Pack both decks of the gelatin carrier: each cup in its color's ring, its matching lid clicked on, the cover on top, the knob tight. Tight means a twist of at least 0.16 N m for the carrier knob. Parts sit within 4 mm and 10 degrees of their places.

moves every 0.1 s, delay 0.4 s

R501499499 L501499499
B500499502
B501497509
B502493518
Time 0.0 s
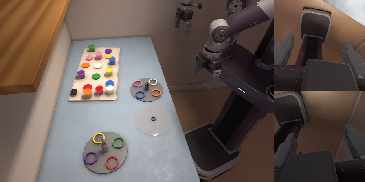C546 R567636511500600500459500591094e612539475 L572636399500600500459500591094e631545388

L500500500 B503489527
B505485535
B506482544
B507480552
B508477559
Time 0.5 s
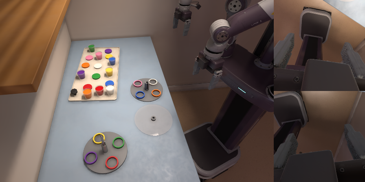C546 R562635509500600500455500589094e608539476 L572636397500600500454500589094e632545390

B509474565
B509472571
B510471575
B511469579
B512468582
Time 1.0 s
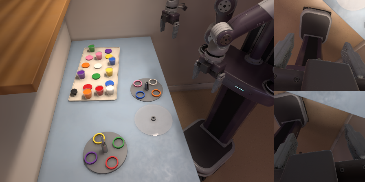C546 R538635496500600500436500577094e592539474 L572636389500600500436500577094e632545395

B512467584
B512466585
B512467585
B512467584
B511468581
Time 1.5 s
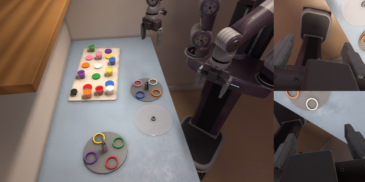C546 R511636472500600500416500555094e570539467 L575636380500600500416500555094e631545402

B511469578
B510471574
B509473568
B509476562
B508478556
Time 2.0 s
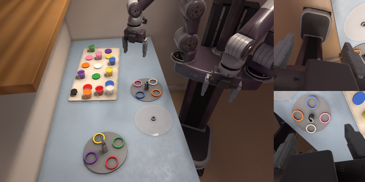C546 R492636441500600500404500528094e550539453 L581636371500600500404500528094e628545409

B506481549
B505484541
B504487533
B503490524
B502494514
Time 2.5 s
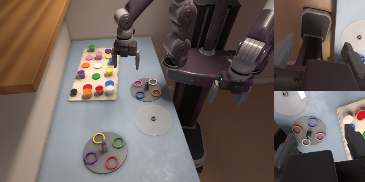C546 R486636418500600500400500509094e539539440 L586636366500600500400500508094e624545414

hold
hold
hold
hold
hold
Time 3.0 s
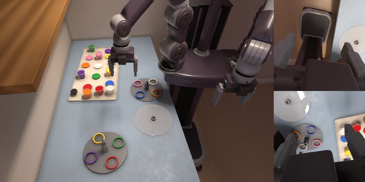C546 R484636408500600500400500501094e536539434 L588636365500600500400500501094e623545415

hold
hold
hold
R497504505500500500480
R491511511
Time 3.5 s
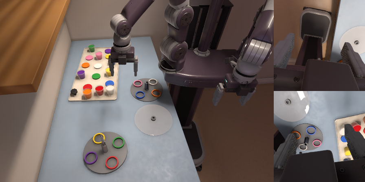C546 R484636409500600500400500501094e536539434 L588636365500600500400500501094e623545415

R484520518500503500500
R478526524500507501500
R473531529500512501500
R471533531500516501500
R470535532500518501500
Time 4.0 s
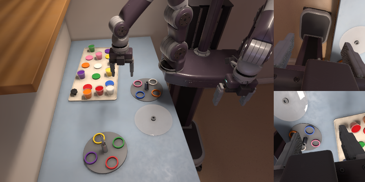C546 R481640413501600500400501502074e531540433 L588636365500600500400500501094e623545415

R469535532501518501500
R470535532501518501500
R470535532501519501500
R471535532501519501500
R470535531501518502500
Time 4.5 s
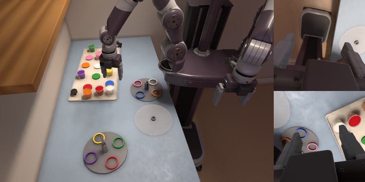C546 R465658428501600499404501529074e509547434 L588636365500600500400500501094e623545415

R470536530501518502500
R472537529501518501500
R476535525501516501500
R481530520501514501500
R488523513501509501500
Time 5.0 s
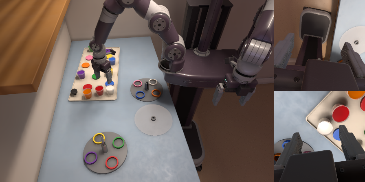C546 R448680446501600499421501562074e488562442 L588636365500600500400500501094e623545415

R493516507500505502500
R497508502
hold
hold
hold
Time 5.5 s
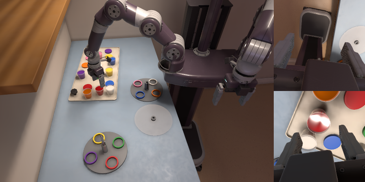C546 R440693453500600499433501575074e477576448 L588636365500600500400500501094e623545415

hold
hold
R502498500
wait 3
R501503497
R502508494501500500500
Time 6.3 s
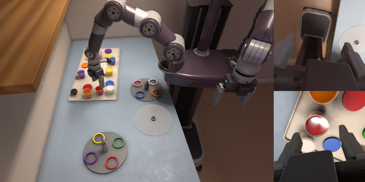C546 R440693453499600499433500575074e477576448 L588636365500600500400500501094e623545415

R502514495
R501518498
R501518500
R501515500
R501509500
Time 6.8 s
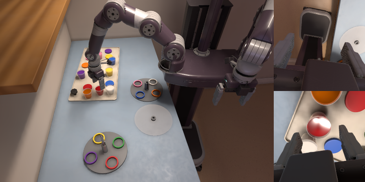C546 R440696451500600500433500575074e476579447 L588636365500600500400500501094e623545415

R502505500
R501501500500500500500
hold
hold
R501499500500500500469
